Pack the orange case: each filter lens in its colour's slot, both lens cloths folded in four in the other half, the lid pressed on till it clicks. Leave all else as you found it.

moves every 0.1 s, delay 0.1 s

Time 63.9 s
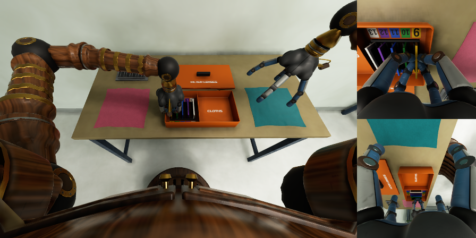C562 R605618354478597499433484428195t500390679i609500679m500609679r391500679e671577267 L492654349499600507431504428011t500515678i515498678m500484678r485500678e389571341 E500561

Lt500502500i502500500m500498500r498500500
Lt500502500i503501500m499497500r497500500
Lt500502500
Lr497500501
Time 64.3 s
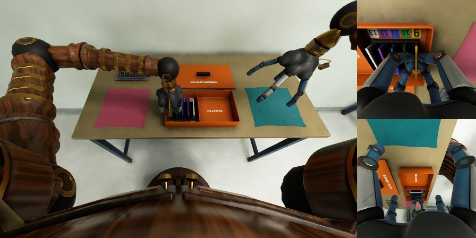C562 R605618354478597499433484428195t500390679i609500679m500609679r391500679e671577267 L492654348499600506431504428017t500518678i517498678m500481678r484499677e389571341 E500561

Lr497501501
L498494499r496501501
L498484499
L496473500499502500500i501500500m500501500e495483499
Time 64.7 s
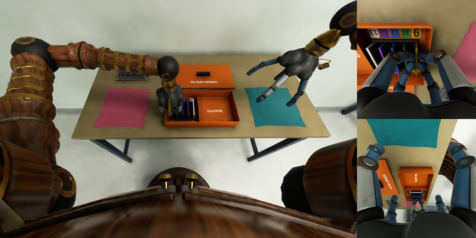C562 R605618354478597499433484428195t500390679i609500679m500609679r391500679e671577267 L492652348499600506431504428018t500518678i518499678m500481678r481500678e389571341 E500561

L492466502498507500500t500501500m501500500e493477497
L488463503497511500500t500502501i502501501m500499501
L485462504496514500500m500499500
L486466505497513500500
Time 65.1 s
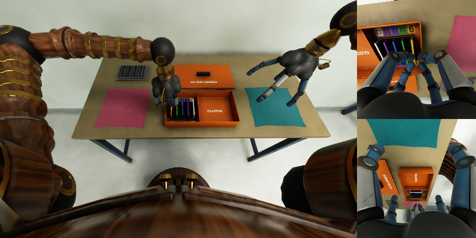C562 R605618354478597499433484428195t500390679i609500679m500609679r391500679e671577267 L488637349500600503422502437019t500519678i519499678m500481679r480500678e385562339 E500561

L488473504497510500500
L492482502498507500500e495490496
hold
hold
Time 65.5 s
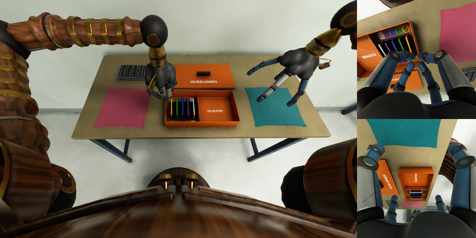C562 R606617354478597499433484428195t500390679i609500679m500609679r391500679e672577267 L484626351500600500415500448020t500520679i520500679m500480678r480500678e381555336 E500561

hold
hold
hold
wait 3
B500503500
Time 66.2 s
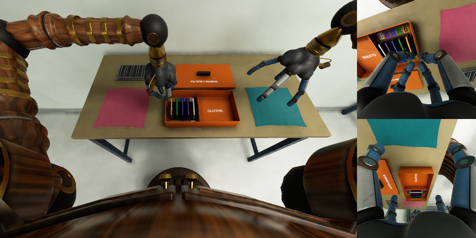C562 R605617354478597499433484428195t500390679i609500679m500609679r391500679e671577268 L484627351500600500415500448020t500520679i520500679m500480678r480500678e381555336 E500561

B500513500
B499527500
B498540500
B498550501
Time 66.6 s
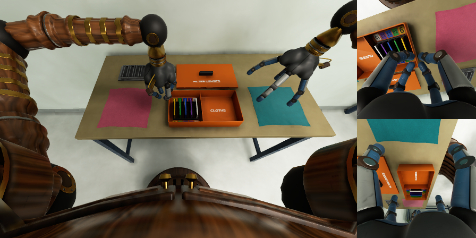C562 R604617354477597499433484428195t500390679i609500679m500609679r391500679e671577268 L483627351499600500415500448020t500520679i520500679m500480678r480500678e380555335 E500561

B498557501
B498560501
B498559501
B498554501
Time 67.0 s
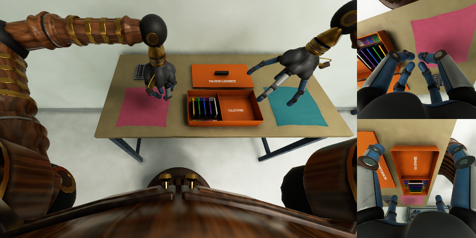C562 R605616354478597499433484428195t500390679i609500679m500609679r391500679e675577268 L484627351500600500415500448020t500520679i520500679m500480678r480500678e384555336 E500561

B498547501
B499538501
B499526500
B500512500
